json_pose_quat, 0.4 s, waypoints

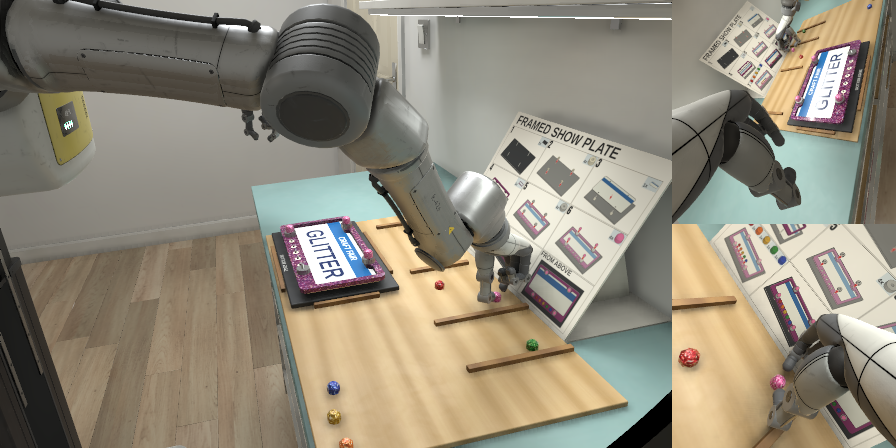R 767 -151 21, 1 0 -100, 86 51 1, 14, tips 16 29 122, 18 72 123, 6 47 80, -11 43 71. L 431 386 211, 0 0 -100, -71 71 0, 18, tips 16 -27 122, 17 -75 124, 7 -47 80, -11 -43 72. Base. Camera 364 -862 500, 17 91 -39, 98 -21 -7
{"right": {"position": [0.767, -0.151, 0.021], "rotation": [0.002, 0.497, 0.868, 0.004], "gripper": 0.014, "thumb": [0.016, 0.029, 0.122], "index": [0.018, 0.072, 0.123], "middle": [0.006, 0.047, 0.080], "ring": [-0.011, 0.043, 0.071]}, "left": {"position": [0.431, 0.386, 0.211], "rotation": [0.002, 0.384, -0.923, -0.001], "gripper": 0.018, "thumb": [0.016, -0.027, 0.122], "index": [0.017, -0.075, 0.124], "middle": [0.007, -0.047, 0.080], "ring": [-0.011, -0.043, 0.072]}, "base": [0.000, 0.000, 0.000]}

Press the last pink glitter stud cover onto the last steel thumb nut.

{"right": {"position": [0.767, -0.150, 0.011], "rotation": [0.001, 0.497, 0.868, 0.001], "thumb": [0.016, 0.030, 0.122], "ring": [-0.011, 0.044, 0.071]}, "left": {"position": [0.431, 0.387, 0.211], "thumb": [0.015, -0.027, 0.122], "index": [0.017, -0.074, 0.124], "middle": [0.006, -0.047, 0.081]}, "base": [0.000, 0.000, -0.001]}
